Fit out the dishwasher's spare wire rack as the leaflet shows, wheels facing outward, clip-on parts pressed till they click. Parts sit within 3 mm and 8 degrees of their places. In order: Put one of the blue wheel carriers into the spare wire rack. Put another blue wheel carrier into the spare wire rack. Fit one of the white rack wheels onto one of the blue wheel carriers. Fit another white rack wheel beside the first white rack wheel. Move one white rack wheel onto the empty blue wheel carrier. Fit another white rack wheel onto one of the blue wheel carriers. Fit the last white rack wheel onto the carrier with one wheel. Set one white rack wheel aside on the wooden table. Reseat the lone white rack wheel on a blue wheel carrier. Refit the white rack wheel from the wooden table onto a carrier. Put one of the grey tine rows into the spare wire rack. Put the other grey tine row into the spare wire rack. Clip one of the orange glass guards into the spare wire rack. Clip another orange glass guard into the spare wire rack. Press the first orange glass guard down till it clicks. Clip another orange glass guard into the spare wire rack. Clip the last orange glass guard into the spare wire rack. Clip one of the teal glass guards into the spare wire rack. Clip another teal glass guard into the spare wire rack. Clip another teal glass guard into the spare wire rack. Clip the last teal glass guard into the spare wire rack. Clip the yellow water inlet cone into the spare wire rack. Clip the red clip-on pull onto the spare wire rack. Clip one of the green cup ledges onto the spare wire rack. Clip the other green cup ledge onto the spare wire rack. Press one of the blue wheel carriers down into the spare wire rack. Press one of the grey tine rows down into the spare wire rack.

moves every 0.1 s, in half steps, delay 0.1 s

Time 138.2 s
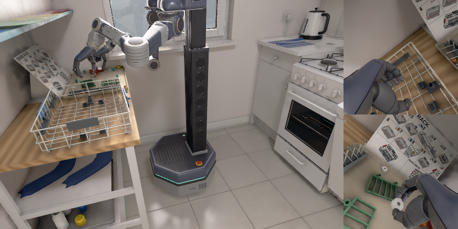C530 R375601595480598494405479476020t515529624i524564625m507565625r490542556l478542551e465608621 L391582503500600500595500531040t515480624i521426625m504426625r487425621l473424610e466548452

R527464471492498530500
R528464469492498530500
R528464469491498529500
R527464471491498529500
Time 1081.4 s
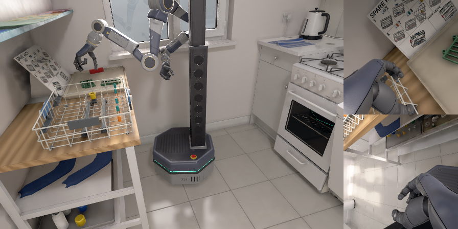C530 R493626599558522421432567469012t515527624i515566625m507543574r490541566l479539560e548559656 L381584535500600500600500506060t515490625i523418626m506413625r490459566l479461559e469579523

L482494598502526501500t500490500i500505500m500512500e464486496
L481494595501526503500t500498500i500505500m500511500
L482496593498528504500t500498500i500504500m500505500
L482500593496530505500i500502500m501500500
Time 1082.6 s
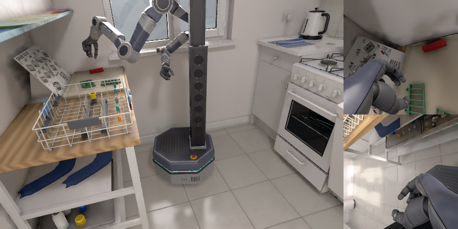C530 R493626599558522421432567469012t515527624i515566625m507543574r490541566l479539560e548559656 L368582598488599492581506442031t515476625i523430626m506430625r490460566l479461560e441567531

L486500593494530508500
L489498574497524507500
L494496550497516505500
L498496523498508504500
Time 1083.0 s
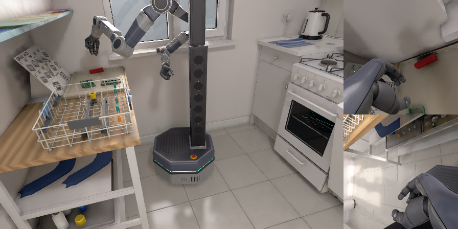C530 R493626599558522421432567469012t515527624i515566625m507543574r490541566l479539560e548559656 L365582616481598491568506427032t515477624i523430626m506430625r490459566l479461560e433561540

hold
L501498498
hold
L500500500502502501500
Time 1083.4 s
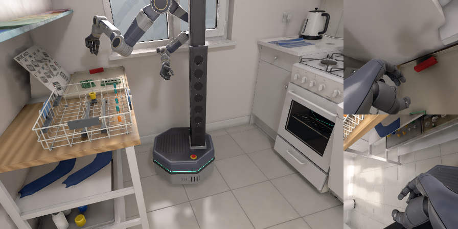C530 R493626599558522421432567469012t515527624i515566625m507543574r490541566l479539560e548559656 L364582618480598491566506426032t515477624i523430626m506430625r490459566l479461560e432559542

L494500513501504503500
L487498527498506504500
L478496545497510505500
L469496554498514508500e473466534
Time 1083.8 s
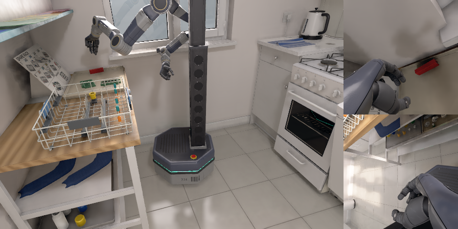C530 R493626599558522421432567469012t515527624i515566625m507543574r490541566l479539560e548559656 L362582622478597491563507423032t515477624i523430626m506430625r490459566l479461560e431558543

L467494560497516510500
L468496562497516510500
L469496565497516510500
L470496561497516510500
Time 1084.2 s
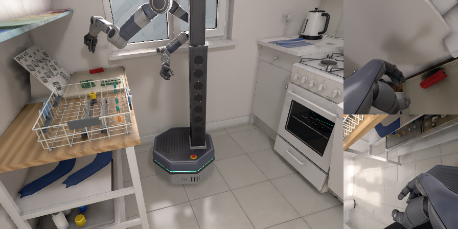C530 R493626599558522421432567469012t515527624i515566625m507543574r490541566l479539560e548559656 L354582635471595492553509416032t515477624i523430626m506430625r490459566l479461560e425550553

L477496549498514508500
L484496534499510506500
L492496516500504504500
hold
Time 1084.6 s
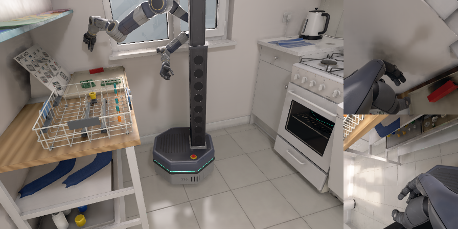C530 R493626599558522421432567469012t515527624i515566625m507543574r490541566l479539560e548559656 L349581645466594493545510411032t515477624i523430626m506430625r490459566l479461560e423543563

hold
hold
L503500499
hold
R501508498e500508500 L503508499e498506499
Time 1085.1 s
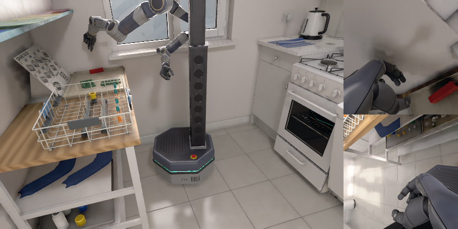C530 R493626599558522421432567469012t515527624i515566625m507543574r490541566l479539560e548559656 L349581645465594493545510411032t515477624i523430626m506430625r490459566l479461560e423543564

R501522498e500522500 L501520498e498520499
R503536499e500536500 L502534496e500536500
R503546499e498544499 L503544499e502544501
R500552500e496548500 L503552499e502546501
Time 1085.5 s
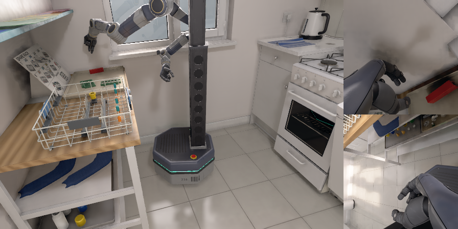C530 R493631599558522421432567469012t515527624i515566625m507543574r490541566l479539560e548564656 L349586645465594493545510411032t515477624i523430626m506430625r490459566l479461560e423547564

R500548500e496546500 L501548498e502544501
R503542499e500542500 L501540498e500542500
R503540499e500542500 L503538499e500542500
R501540498e500542500 L503538499e500542500
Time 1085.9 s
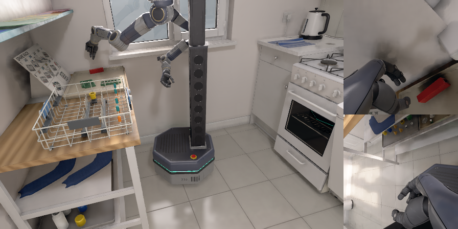C530 R493642599558522421432567469012t515527624i515566625m507543574r490541566l479539560e547573656 L349597645465594493545510411032t515477624i523430626m506430625r490459566l479461560e423557564

R501540498e500542500 L503538499e500540500
R501540498e500542500 L503538499e500540500
R503536499e502540501 L501534498e498538499
R503524499e504532500 L501522498e498532499
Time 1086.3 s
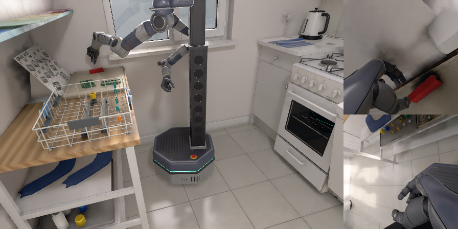C530 R493651599558522421432567469012t515527624i515566625m507543574r490541566l479539560e548583656 L349606646465594493545510411032t515477624i523430626m506430625r490459566l479461560e423566564

hold
hold
hold
hold
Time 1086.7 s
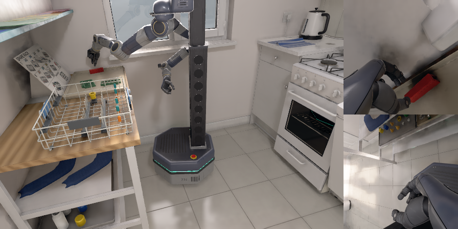C530 R493653599558522421432567469012t515527624i515566625m507543574r490541566l479539560e548586656 L349608646465593493545510411032t515477624i523430626m506430625r490459566l479461560e423570563

hold
L503508504
L504514506
L505520507
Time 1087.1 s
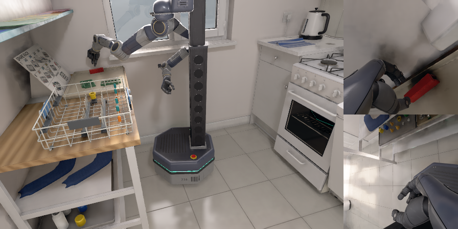C530 R493654599558522421432567469012t515527624i515566625m507543574r490541566l479539560e548586656 L349609646465594493545510412032t515477624i523430626m506430625r490459566l479461560e423570564

L504524506
L503526504
L503524499
L502524496
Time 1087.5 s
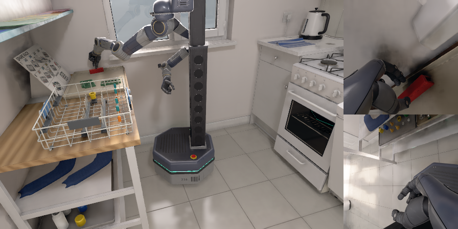C530 R493654599558522421432567469012t515527624i515566625m507543574r490541566l479539560e548586656 L349614647465594493545510411032t515477624i523430626m506430625r490459566l479461560e424572566

L501520498
L501510498
hold
hold
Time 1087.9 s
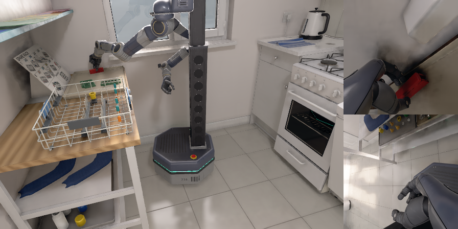C530 R493654599558522421432567469012t515527624i515566625m507543574r490541566l479539560e548586656 L349619647465594493545510411032t515477624i523430626m506430625r490459566l479461560e425573566

L503498499
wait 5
L504506497
L504512497
L501512498
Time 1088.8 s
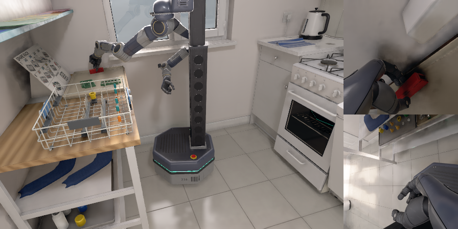C530 R493654599558522421432567469012t515527624i515566625m507543574r490541566l479539560e548587656 L349619647465594493545510411032t515477624i523430626m506430625r490459566l479461560e425573566

L500508500
L502504501
hold
hold
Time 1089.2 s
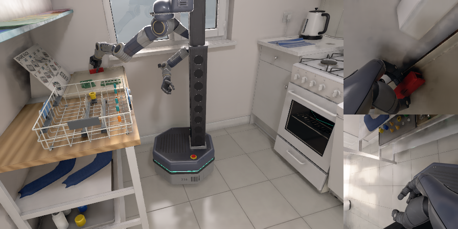C530 R493654599558522421432567469012t515527624i515566625m507543574r490541566l479539560e548587656 L349621647465594493545510411032t515477624i523430626m506430625r490459566l479461560e426574566

Lt500495500i500505500m500504500
Li500506500m500505500
Lt500495500i500507500m500505500
Lt500495500i500507500m500505500
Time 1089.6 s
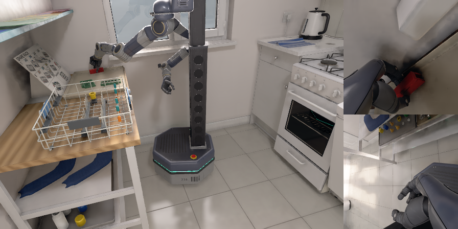C530 R493654599558522421432567469012t515527624i515566625m507543574r490541566l479539560e548587656 L349622647465594493545510411023t515473624i523435626m506434625r490459566l479461560e426574566

Lt500496500i500507500m500505500
Lt500498500i500502499m500505500
Lt500501500m500503500
Lt501491497i499506498m500503498r500500499l500500499
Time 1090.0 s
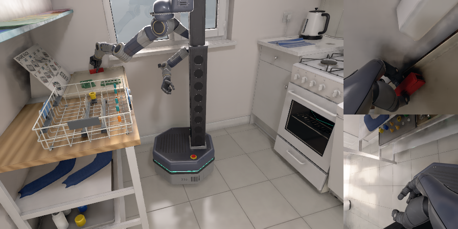C530 R493654599558522421432567469012t515527624i515566625m507543574r490541566l479539560e548587656 L349621647465594493545510411018t515471625i524439626m506438626r490459566l479461560e426574566

Lt501482495i499510498m500506497r500500497l500500497
Lt502477493i498512497m500508496l501500497
Li498512496r500500497
Lm499509496r500500497l501499498
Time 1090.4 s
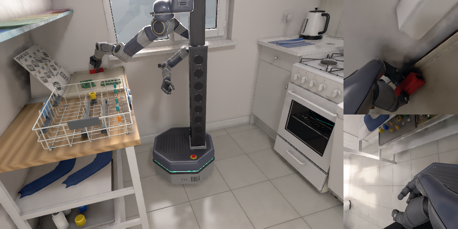C530 R493654599558522421432567469012t515527624i515566625m507543574r490541566l479539560e548587656 L349622647465594493545510412015t515469624i524440626m507439625r490460563l479461557e426574566

Ll501500498
Lr500500497l500500498
L502496496r500500497l500500498
L502490496
L503484499r500499497l500499498
L504474500
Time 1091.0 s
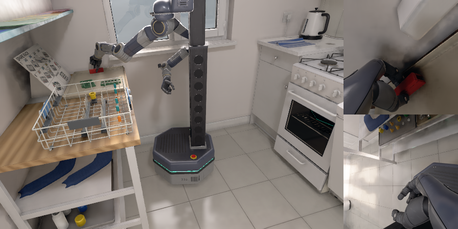C530 R493654599558522421432567469012t515527624i515566625m507543574r490541566l479539560e548587656 L349621647465594493546510412015t515469625i524440626m506439625r490460559l479460554e426574566

L506466496
L510458489t503479493r499499499l500499499
L514454480
L517458473
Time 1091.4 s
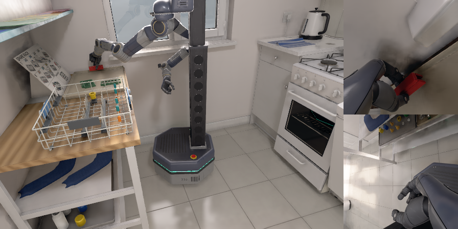C530 R493654599558522421432567469012t515527624i515566625m507543574r490541566l479539560e548587656 L350614646465593493545510411015t515469625i524440626m506439625r490459557l479459552e425573564

L512474479r500499499
L505492494500500500500
hold
hold
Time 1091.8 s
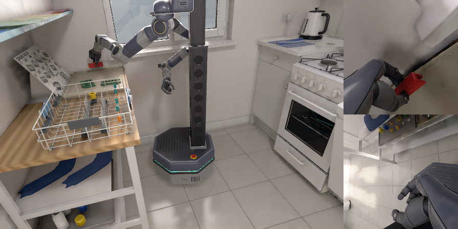C530 R493654599558522421432567469012t515527624i515566625m507543574r490541566l479539560e548587656 L352609642465593493545510412015t515469625i524440626m506439625r490458556l478459551e424575559

L503496499
R501490498e499492502 L504488497e495486496
R501474498e499476502 L501472498e497470496
R503458499e500462500 L501456498e498460499
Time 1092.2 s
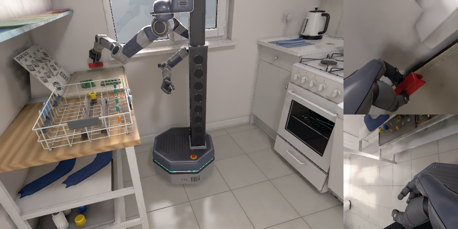C530 R493653599558522421432567469012t515527624i515566625m507543574r490541566l479539560e548586656 L352608643465593493545510411015t515469625i524440626m506439625r490457556l478459551e424573559

R503450499e503456499 L503448499e498456499
R500454500e502458501 L503450499e498458499
R500458500e500462500 L501456498e500460500
R501462498e498462499 L501462498e500462500
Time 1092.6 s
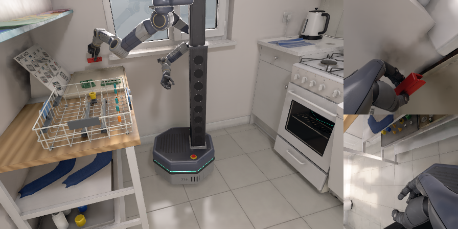C530 R493643599558522421432567469012t515527624i515566625m507543574r490541566l479539560e549577656 L352598643465593493545510412015t515469625i524440626m506439625r490457556l478459551e423564559

R503468499e496464498 L503466499e502462501
R503480499e494472499 L503478499e503470499
hold
hold
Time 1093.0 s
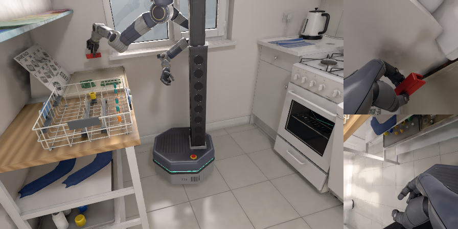C530 R493636599558522421432567469012t515527624i515566625m507543574r490541566l479539560e548569656 L352591643465593493545510411015t515469625i524440626m506439625r490457556l478459551e424556559

hold
hold
hold
L510490480
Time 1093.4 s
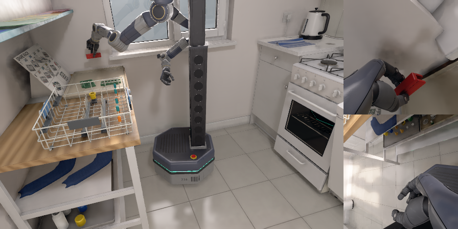C530 R493636599558522421432567469012t515527624i515566625m507543574r490541566l479539560e548569656 L352591643465593493545510411015t515469625i524440626m506439625r490457556l478459551e424556559

L518482458
R501500498 L529474434
L536466420
L537464414
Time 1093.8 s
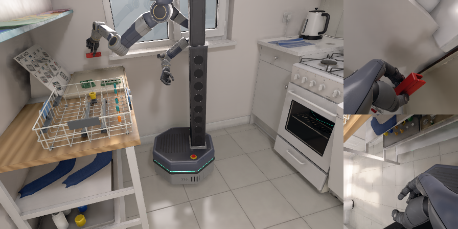C530 R493636599558522421432567469012t515527624i515566625m507543574r490541566l479539560e548569656 L357587633465593493545511412015t515469625i524440626m506439625r490457556l478459551e425560551

L536464411
L539466410
L541470411e527520435
L541476411e532520438
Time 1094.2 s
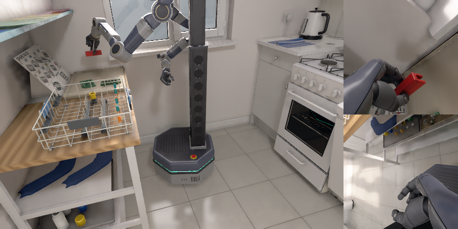C530 R493636599558522421432567469012t515527624i515566625m507543574r490541566l479539560e548569656 L364580613464593494545511412015t515469625i524440626m506439625r490457556l478459551e430567536

L540480408e539522441
L542484409e544522446
L542486409e547522449
L541488406
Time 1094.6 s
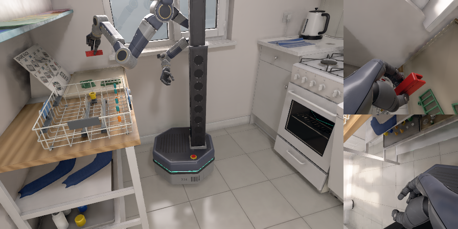C530 R493636599558522421432567469012t515527624i515566625m507543574r490541566l479539560e548569656 L373576594464593494545511412015t515469625i524440626m506439625r490457556l478459551e439572523

L541488406
L540490408t504479493i498512496
L540492408
L540490408
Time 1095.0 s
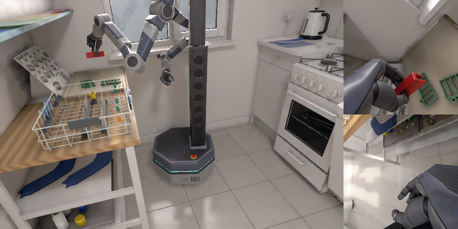C530 R493636599558522421432567469012t515527624i515566625m507543574r490541566l479539560e548569656 L381574573464593493545511412015t515469625i524440626m506439625r490457556l478459551e451577514

L537490409
L531492426e540506477
L522494449
L512496475
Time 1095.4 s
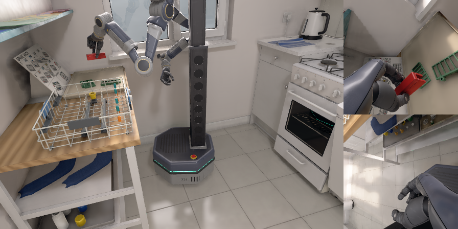C530 R493636599558522421432567469012t515527624i515566625m507543574r490541566l479539560e548569656 L388572556464593493545511412015t516470625i524440626m506439625r490457556l478459551e462580509

L503498493500500500500
hold
hold
hold
B500505506
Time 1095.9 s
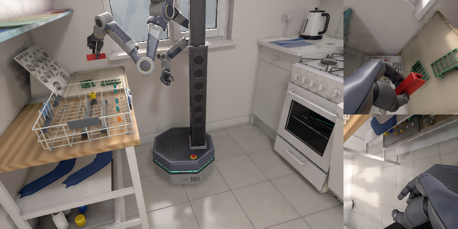C530 R493636599558522421432567469012t515527624i515566625m507543574r490541566l479539560e548569656 L389572554465593493545511412015t516470625i524440626m506439625r490457556l478459551e464580508

B501515517
B501527530
B500537542
B500545552
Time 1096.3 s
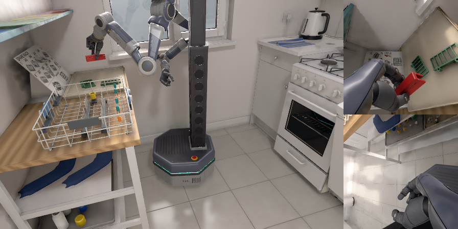C530 R492636593561522424434567466012t515527624i515566625m507543574r490541566l479539560e545569651 L391572544465593491550510414015t516470625i524440626m506439625r490457556l478459551e468580500

B500552560
B500558566
B499561570
B499563572
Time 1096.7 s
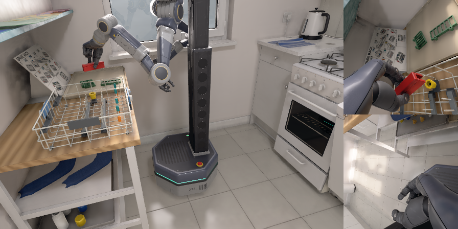C530 R493636567574522436441567455012t515527624i515566625m507543574r490541566l479539560e535569635 L402572500467593485564511424015t516470625i524440626m506439625r490457556l478459551e486580472

Lt502478492m500508497 B499563572
B499561569
B499556565
B500550558
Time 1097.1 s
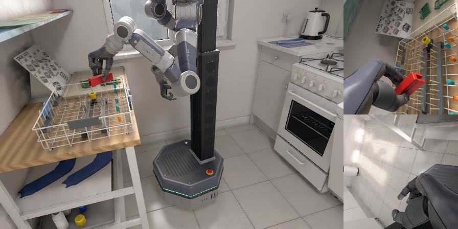C530 R502636537586522454452567443012t515527624i515566625m507543574r490541566l479539560e527569612 L427572451471593479579511440015t515469624i524440626m507439625r490457556l478459551e514580443

B500543550
B500534539
B500524528
B501513515
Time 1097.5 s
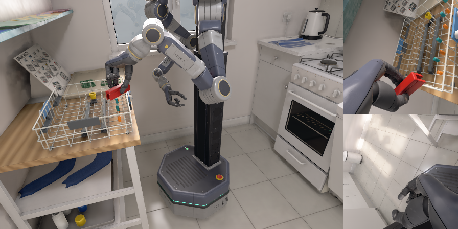C530 R511636517592523468461567437012t515527624i515566625m507543574r490541566l479539560e525569595 L451572421474593475587511452015t515469624i524440626m507439625r490457556l478459551e538580426

B502506505
B507510502
B514521505
B522533508
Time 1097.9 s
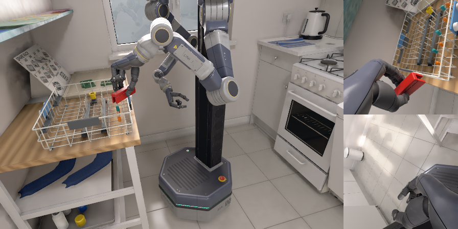C530 R513636513593522470463566435012t515527624i515566625m507543574r490541566l479539560e525569590 L455572416475593474589511455015t515469624i524440626m507439625r490457556l478459551e543580422

B528542510
B532548512
B533551513
B532550512
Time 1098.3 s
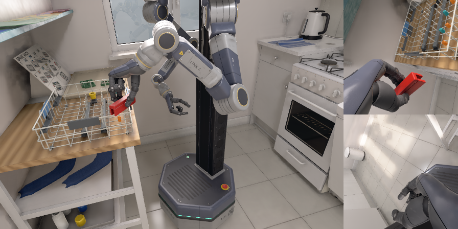C530 R514636491594523473465567434012t515527624i515566625m507543574r490541566l479539560e523569570 L459572391476593473590511458015t515469624i524440626m507439625r490457556l478459551e546580402

B529545511
B525538510
B519529508
B512517504
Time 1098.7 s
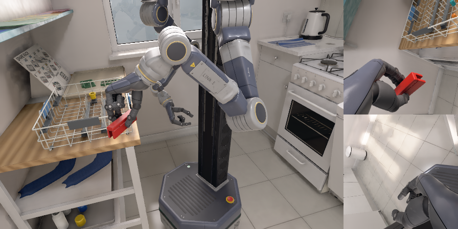C530 R515636466594523476467567433012t515527624i515566625m507543574r490541566l479539560e522569546 L464572365477593473591511461015t515469624i524440626m507439625r490457556l478459551e551580379

hold
hold
hold
hold
